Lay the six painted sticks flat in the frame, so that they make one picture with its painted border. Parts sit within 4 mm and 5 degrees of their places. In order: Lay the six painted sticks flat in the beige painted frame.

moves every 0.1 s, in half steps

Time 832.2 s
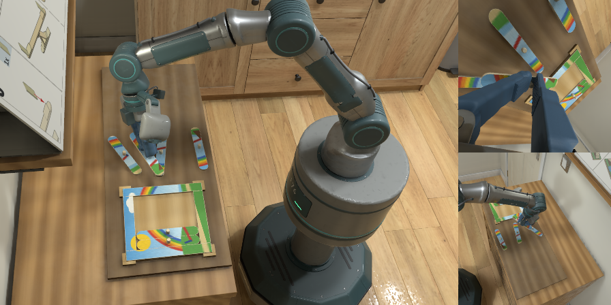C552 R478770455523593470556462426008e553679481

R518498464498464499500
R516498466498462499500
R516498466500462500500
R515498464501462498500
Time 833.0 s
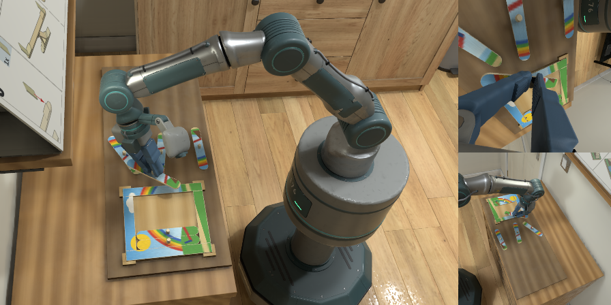C552 R484770441536592485585461464008e550683471

R519498462500462500500
R519500462499462498500
R520500460499464498500
R520500456501462497500
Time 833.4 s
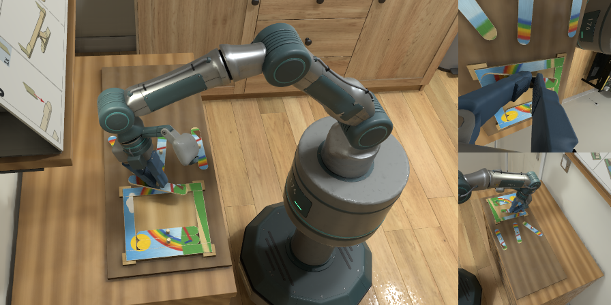C552 R487770433539592495591460488008e549685464

R520502452502462499500
R521502445500464500500
R521506440500468500500
R520510438500480500500
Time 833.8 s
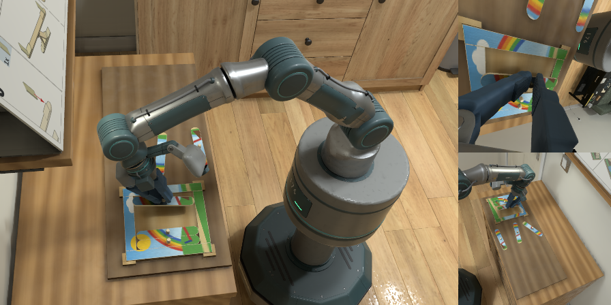C552 R491771423540592505591460511008e550688456

R520516441500492500500
R517520461
R510520479
R506514494
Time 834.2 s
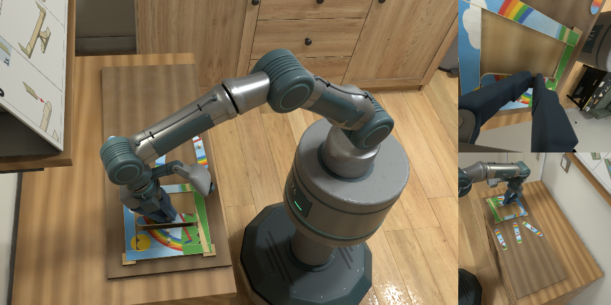C552 R494775414540592507590460514008e550690451

R504508500
R502502502
hold
hold
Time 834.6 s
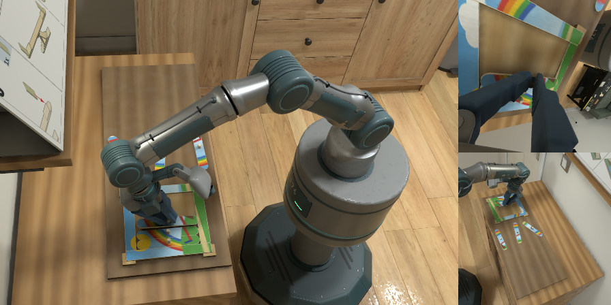C552 R494777413540592507590460514008e550691450

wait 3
R500498504
hold
hold
R502498502500498500500
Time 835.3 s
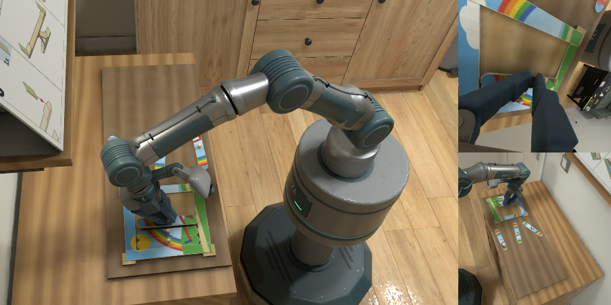C552 R494777414540592507591460514008e550691451

hold
hold
R502498502500500498500
R500500502500500496500
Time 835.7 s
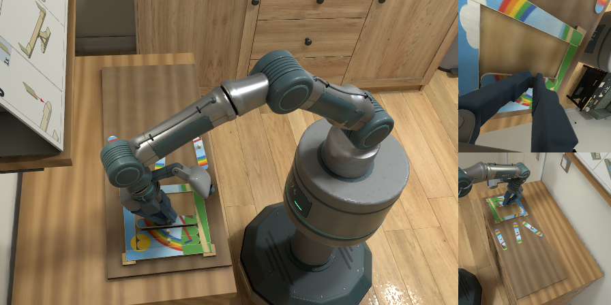C552 R494777414540591507590459514008e550691450

R498504502502500496500
R498506502502500496500
R500504502500498496500
R500502504500498496500
